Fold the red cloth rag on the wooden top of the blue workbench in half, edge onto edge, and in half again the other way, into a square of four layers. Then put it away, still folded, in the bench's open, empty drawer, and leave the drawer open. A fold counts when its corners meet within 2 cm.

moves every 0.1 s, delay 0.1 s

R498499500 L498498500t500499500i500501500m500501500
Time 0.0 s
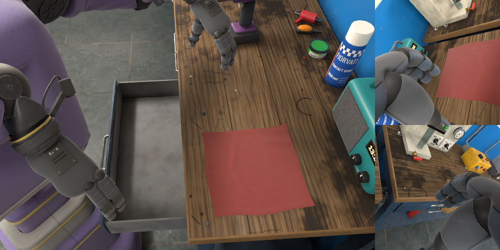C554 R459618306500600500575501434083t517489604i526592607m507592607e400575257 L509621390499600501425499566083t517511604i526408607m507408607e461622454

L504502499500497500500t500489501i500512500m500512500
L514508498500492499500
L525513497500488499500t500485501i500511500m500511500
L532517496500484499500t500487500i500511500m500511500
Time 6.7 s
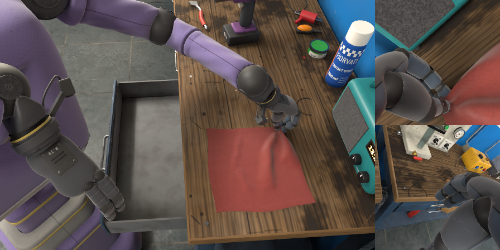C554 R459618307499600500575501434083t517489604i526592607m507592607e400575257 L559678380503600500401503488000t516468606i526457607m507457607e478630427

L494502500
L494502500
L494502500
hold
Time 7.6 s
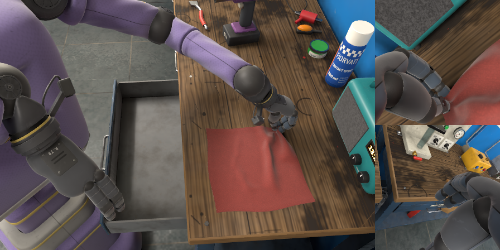C554 R459618306499600500575501434083t517489604i526592607m507592607e400575257 L557678379503600500401503488000t516468606i526457607m507457607e478631429

L485479496500499497500
L481469494501498495500
L476468493501498494500
L469473492501497491500
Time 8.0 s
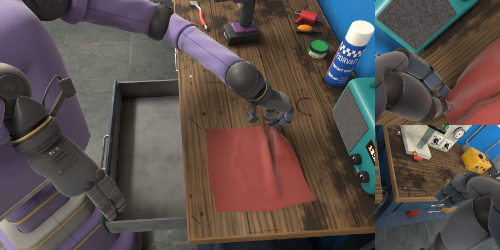C554 R459618307499600500575501434083t517489604i526592607m507592607e400575257 L551669377508600501401508486000t516468606i526457607m507457607e476629433

L463480493502497488500
L460489496503496487500e490502512
L459496500503496487500
L459504505503496487500
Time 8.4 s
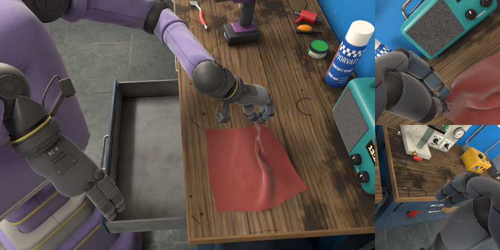C554 R459618306499600500575501434083t517489604i526592607m507592607e400575257 L536662375525597505405526482000t516468606i526457607m507457607e471629439

L461509508503497488500
L467509507502497490500
L475506505501498493500
L486503503501499496500
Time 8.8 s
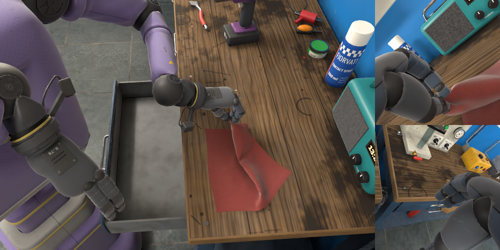C554 R459618307499600500575501434083t517489604i526592607m507592607e400575257 L522665378541591509412542479000t516467606i526457606m507457606e465633443

hold
hold
hold
hold
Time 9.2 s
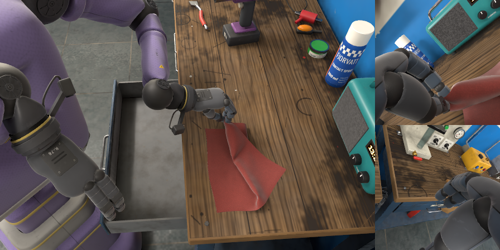C554 R459618306499600500575501434083t517489604i526592607m507592607e400575257 L520666379543590510413544479000t516467606i526457606m507457606e464633443

hold
L499499500
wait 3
L499504500500502498500
L498510500501505497500
L497513501501508496500
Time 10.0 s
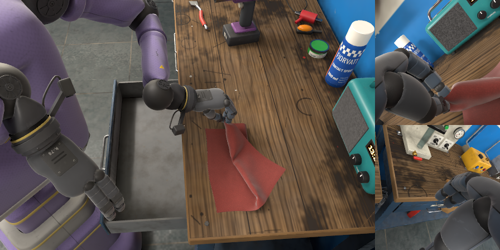C554 R459618306499600500575501434083t517489604i526592607m507592607e400575257 L520668378544589509413545481000t516467606i526457606m507457606e463633444

L497514500501509496500
L498513500501507496500
L498509500500505497500
L498504500
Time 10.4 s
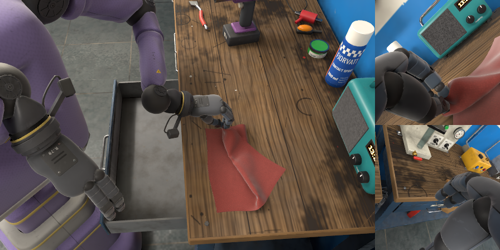C554 R459618307499600500575501434083t517489604i526592607m507592607e400575257 L519673379549587506414549490000t516467606i526457606m507457606e462632447

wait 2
Lt506464480
Lt504475488i500514490m500506496
Lt501497497i500495497m500492499
Lt500513500i500483500m500482501
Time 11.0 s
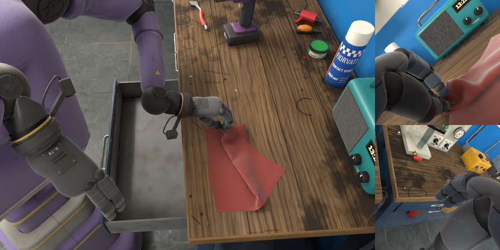C554 R459618306499600500575501434083t517489604i526592607m507592607e400575257 L519675379550587504414550492000t516467605i526455606m507455606e461632447

Lt501516500i500481500m500485500
Lt500516501i500485501m500485501
Lt500507500i500494500m500494500
Lt500501500i500499500m500499500
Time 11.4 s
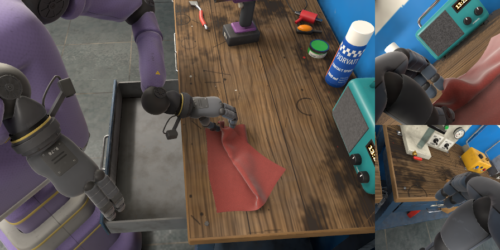C554 R459618307499600500575501434083t517489604i526592607m507592607e400575257 L519675379550587504414550492028t517482605i526438606m507438606e461632447

hold
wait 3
L499497500
L500491500500498503500e506495499
L502484500499496507500
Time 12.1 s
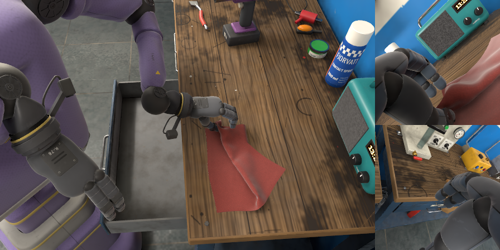C554 R459618307499600500575501434083t517489604i526592607m507592607e400575257 L519673379548587505413549491028t517481605i526438606m507438606e462631447

L505479498498493510500
L508477494498491511500
L514481486497489510500
L520488478496487509500
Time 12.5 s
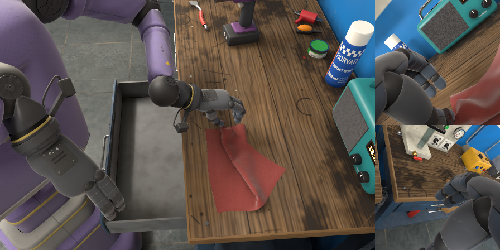C554 R459618307499600500575501434083t517489604i526592607m507592607e400575257 L524666376534594507409535478028t517481605i526438606m507438606e467633441

L523491473496486508500
L523492472496486508500e519515447
L523492472496486508500e519508447
L523492472496486507500e518503446
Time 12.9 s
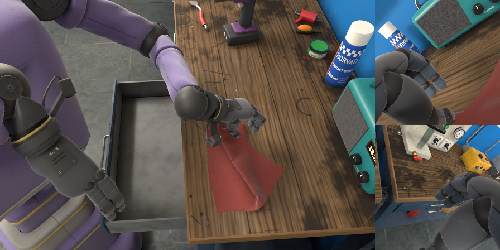C554 R459618306499600500575501434083t517489604i526592607m507592607e400575257 L534663364520598507412521457028t517481605i526438606m507438606e474640419

L523492472496486507500e516497446
L523492472495486507500e515492447
L522493474495486507500
L520494476496488506500
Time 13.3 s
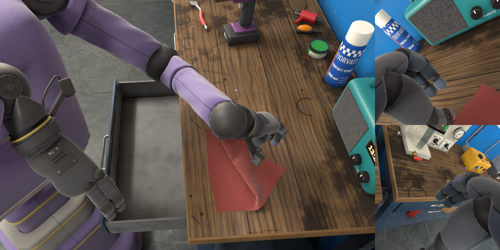C554 R459618306499600500575501434083t517489604i526592607m507592607e400575257 L544661352508600504422509438028t517481605i526438606m507438606e481637396

L516494481497491505500
L510495487498493503500
L504496494499496501500
L500498498
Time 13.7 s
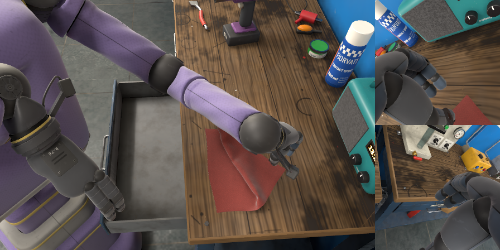C554 R459618306499600500575501434083t517489604i526592607m507592607e400575257 L550660345502600502429502429028t517481605i526438606m507438606e483632385

L499498500
hold
L499500500500499500500
L500511501500495500500
L502521501500491500500
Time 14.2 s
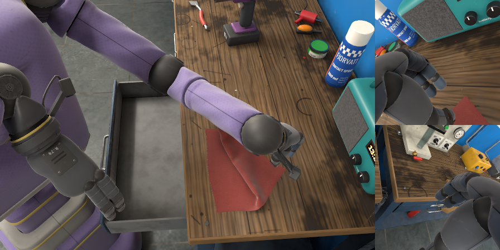C554 R459618307499600500575501434083t517489604i526592607m507592607e400575257 L550661345502600502430502428028t517481605i526438606m507438606e483632383

L501526501500490500500
L501524501500491500500
L500521501500495500500
L500516501500498499500
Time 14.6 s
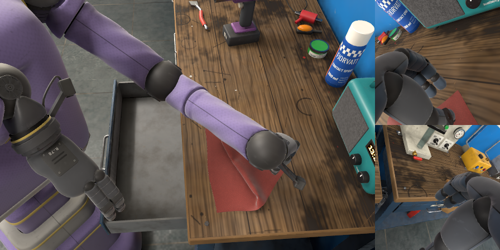C554 R459618306499600500575501434083t517489604i526592607m507592607e400575257 L551672346501600502441502420028t517481605i526438606m507438606e482632379

L499514501
L498512500
L498507500
hold
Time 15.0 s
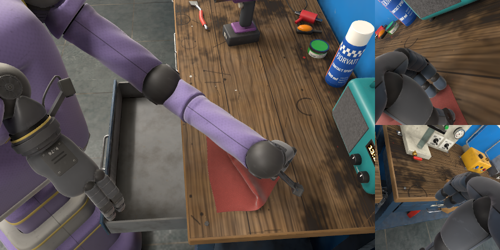C554 R459618307499600500575501434083t517489604i526592607m507592607e400575257 L551678346502600502441503419028t517481605i526438606m507438606e481633378

hold
hold
L499502501t501495500i500505500m500505500
hold
L497502500t501495500i500505500m500505500
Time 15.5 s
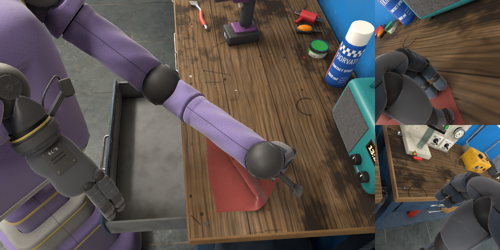C554 R458618306499600500575501434083t517489604i526592607m507592607e400575257 L551678346502600502441502419023t516480606i526441606m507441606e481633378

L497502500t501495500i500505500m500505500
L497502499i500505500m500505500
L497502499t501496500i500505500m500505500
L497502499t501495500i500505500m500505500
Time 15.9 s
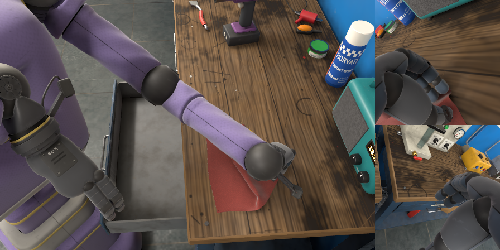C554 R459618306499600500575501434083t517489604i526592607m507592607e400575257 L551678345502600502441503419013t516476606i526447606m507447606e480633377

L496502499t501495500i500505500m500505500
L496502499t501495500i500505500m500505500
L496502499t501495500i500505500m500505500
Lt501495500i500505500m500505500
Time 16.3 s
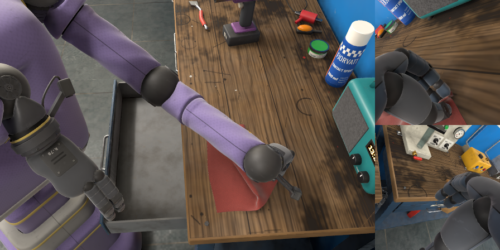C554 R459618306499600500575501434083t517489604i526592607m507592607e400575257 L550678344502600502441503419003t516472606i526453606m507453606e480633377

Lt501494500i500505500m500505500
Lt501494500i500505500m500505500
Lt501493500
Lt501489496i500506497m500504498
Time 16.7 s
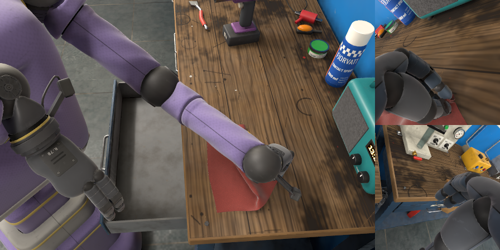C554 R458618306499600500575501434083t517489604i526592607m507592607e400575257 L550678344502600502441503419000t516470607i526457607m507457607e480633377

Lt503474489i500515491m500509495
Lt505463480i500523484m500514492
L498503501t506461478i500524483m500515492
hold
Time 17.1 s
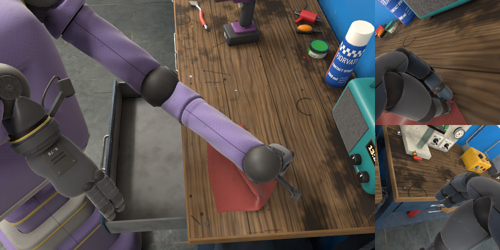C554 R459618306499600500575501434083t517489604i526592607m507592607e400575257 L550678344502600502441503419000t516469606i526458607m507458607e480633377

hold
L494492497502504500500
L490481492503508498500
L488474488504511496500
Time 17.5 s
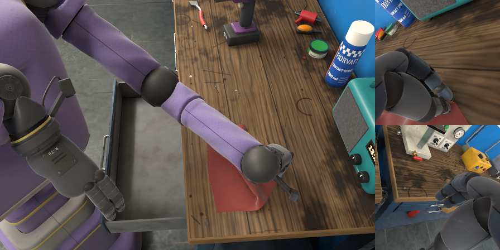C554 R459618306499600500575501434083t517489604i526592607m507592607e400575257 L549675342503600504437505423000t516469606i526458607m507458607e480634378

L486475487504512496500e501501506
L484480486505513495500
L483485486506514493500
L481490485506515492500
